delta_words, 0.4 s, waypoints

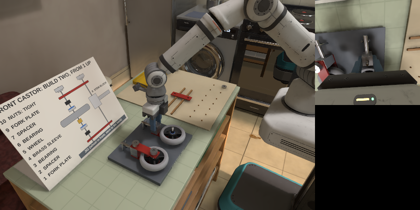R -10 598 684, -1 100 0, 51 0 86, 29. Camera 1453, 0 59 81, 100 1 0

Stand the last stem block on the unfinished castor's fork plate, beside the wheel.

R right 1 tipright 1 open 11
